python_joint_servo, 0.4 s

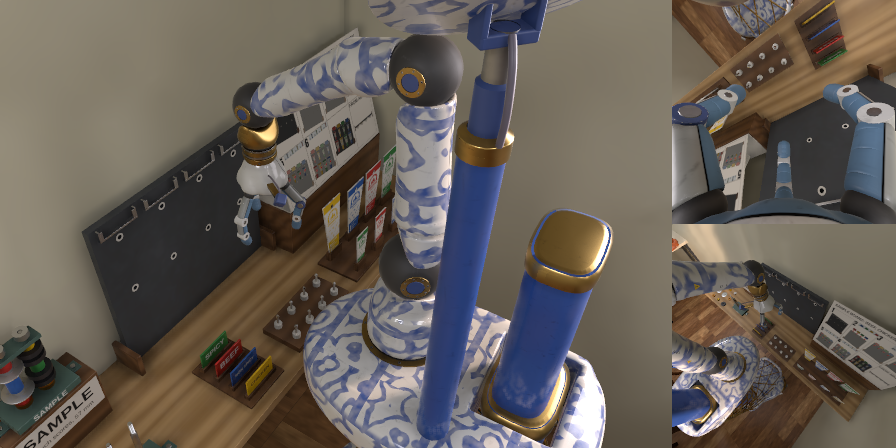R joints -30 -4 -31 125 -3 58 -27, 371 -18 317, 0 0 -100, 90 44 0, 96, tips 0 -56 147, 49 28 147, -49 28 147. Torso joints 590. Base. Camera -204 691 1088, 39 -65 -65, -86 -51 0
arm.servo_j([-0.516, -0.069, -0.549, 2.186, -0.045, 1.013, -0.466])
arm.gripper.move(0.096)
arm.move_thumb(0.000, -0.056, 0.147)
arm.move_index(0.049, 0.028, 0.147)
arm.move_middle(-0.049, 0.028, 0.147)
torso.move(0.590)
base.move(0.000, 0.000, 0.000)

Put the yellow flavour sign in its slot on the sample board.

arm.servo_j([-0.554, -0.028, -0.483, 2.299, -0.023, 0.867, -0.251])
arm.gripper.move(0.079)
arm.move_thumb(0.000, -0.048, 0.146)
arm.move_index(0.039, 0.023, 0.147)
arm.move_middle(-0.039, 0.022, 0.147)
